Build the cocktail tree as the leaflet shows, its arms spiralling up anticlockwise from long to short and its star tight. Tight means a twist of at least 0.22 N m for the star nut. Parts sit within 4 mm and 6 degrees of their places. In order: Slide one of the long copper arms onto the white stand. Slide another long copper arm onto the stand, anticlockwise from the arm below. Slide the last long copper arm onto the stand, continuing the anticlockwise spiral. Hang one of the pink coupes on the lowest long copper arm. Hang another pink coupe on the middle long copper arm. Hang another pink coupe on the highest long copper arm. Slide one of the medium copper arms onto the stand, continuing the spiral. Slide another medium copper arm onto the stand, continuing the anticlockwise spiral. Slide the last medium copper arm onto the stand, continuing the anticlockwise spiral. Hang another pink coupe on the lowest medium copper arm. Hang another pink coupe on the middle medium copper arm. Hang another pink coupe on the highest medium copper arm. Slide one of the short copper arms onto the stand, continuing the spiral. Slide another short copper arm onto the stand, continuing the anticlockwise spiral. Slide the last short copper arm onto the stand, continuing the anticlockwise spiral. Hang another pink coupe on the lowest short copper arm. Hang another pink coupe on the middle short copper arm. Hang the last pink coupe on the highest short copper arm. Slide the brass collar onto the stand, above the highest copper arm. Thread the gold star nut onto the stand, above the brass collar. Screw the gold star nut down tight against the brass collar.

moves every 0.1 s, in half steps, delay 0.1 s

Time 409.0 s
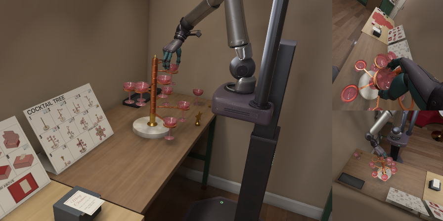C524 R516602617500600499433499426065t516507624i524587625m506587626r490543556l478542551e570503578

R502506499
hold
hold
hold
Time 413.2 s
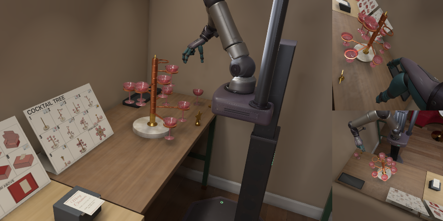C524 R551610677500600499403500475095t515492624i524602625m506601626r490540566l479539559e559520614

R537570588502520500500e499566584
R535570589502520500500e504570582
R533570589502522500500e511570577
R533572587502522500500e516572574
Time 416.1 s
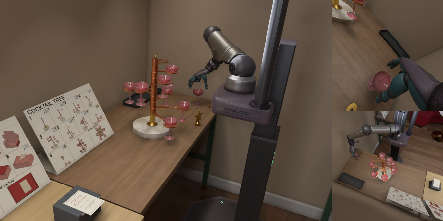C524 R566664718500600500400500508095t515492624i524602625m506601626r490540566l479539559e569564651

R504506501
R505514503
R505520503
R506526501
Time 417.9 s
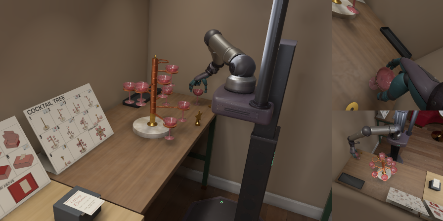C524 R567671719500600500400500508080t515500624i524595626m506595626r490540566l479539559e571570653

Rt500505500i500496500m500495500
Rt500505500i500495500m500495500
Rt500505500m500495500
Rt500501500i500496500m500495500
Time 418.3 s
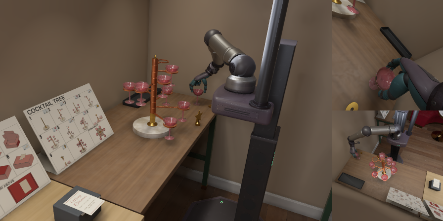C524 R567671719500600500400500508069t515505624i524590625m506590626r490540566l479539559e571570653

Rt500502500i500499500m500499500
Rt500507500i499497500m500498499r500500498l500500499
Rt500513500i499496500m500497499r500500497l501500497
Rt500514500i499495500m500495499
Ri500493500m500493500r500500497l501501497
Rt501512500r500500497l501500497
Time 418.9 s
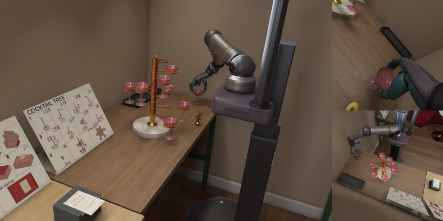C524 R567671719500600500400500508067t515507624i524589625m506589625r490540563l479539557e571570653

hold
R500494498r500500497l500500498
R501490496
R501482496r500501497l500501498e491494496
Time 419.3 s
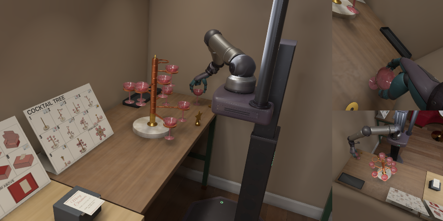C524 R567670719500600500400500508066t515507624i524588625m506588625r490540560l479539554e571570653

R501474496
R500466494
R498456493r500501498l500501499
R498446493500498500500
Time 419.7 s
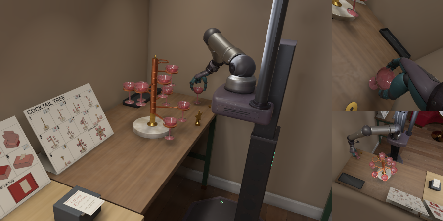C524 R567666719500600500400500508066t515507624i524588625m506588625r490541558l479540552e570567652

R498436493
R496428493r499501499l500501499
R494420490500498500500
R491412485e484448475
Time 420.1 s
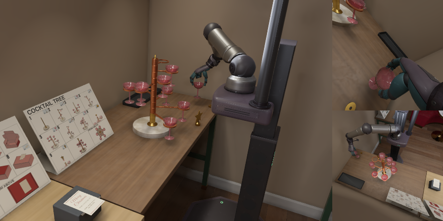C524 R566654718500600500400500506066t515507624i524588625m506588625r490542556l478542551e568558649

R490408481498496500500
R486408476
R482410475500496500500
R476410471
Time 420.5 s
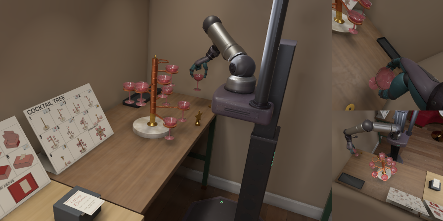C524 R564641715500600499400500505066t515507624i524588625m506588625r490542556l478542551e566551645

R471410470500496500500
R470414465e478446455
R467416460500496500500e475448452
R464420454
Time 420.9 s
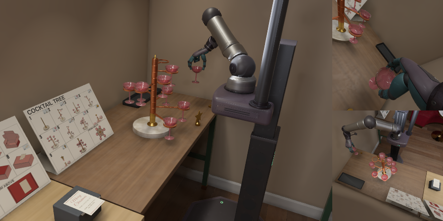C524 R559626711500600500400500503066t515507624i524588625m506588625r490542556l478542551e563541638

R461422451500496500500
R458426448500496500500
R456430447498496500500
R454432447498496500500
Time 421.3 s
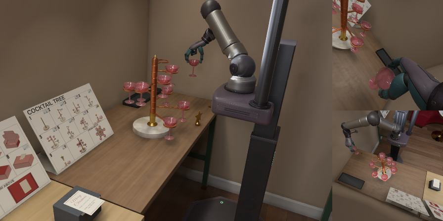C524 R551612701500600500400500501066t515507624i524588625m506588626r490542556l478542551e559529626

R454434447498496500500
R456434447500496500500e489460439
R458434448500496500500e491462440
R458432448500496500500e495464439
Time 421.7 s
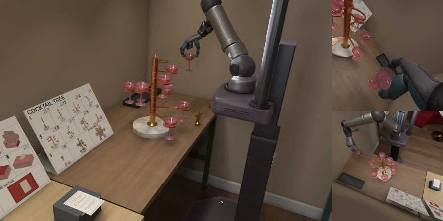C524 R544603694500600499400500499066t515507624i524588625m506588625r490542556l478542551e558523618

R458430446500496500500e501462438
R456430445500496500500e504464437
R456432445500496502500
R454434445500496500500
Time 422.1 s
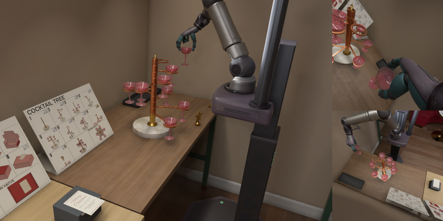C524 R537591685500600500400500496066t515507624i524588625m506588626r490542556l478542551e557516607

R456434445500496500500
R457436443500496500500
R457438443500496500500
R454442439498496501500
